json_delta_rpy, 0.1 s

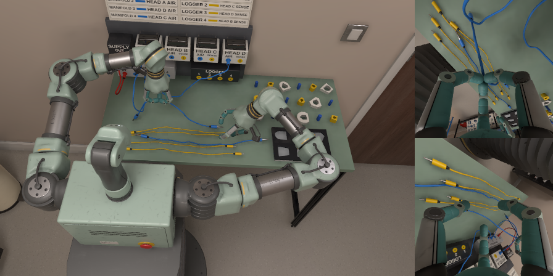R 388 -302 1000, 0 55 -84, 0 84 55, 59, tips 0 -37 147, 33 19 146, -32 19 147. L 484 -42 1044, 0 0 -100, 100 -2 0, 3, tips 0 9 133, 7 -5 133, -9 -6 133. Base. Camera -302 -198 2035, 53 -3 -85, 2 -100 5

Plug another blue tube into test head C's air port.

{"left": {"position": {"x": -1.4, "y": -0.2, "z": 22.6}, "grip": 0.00}}
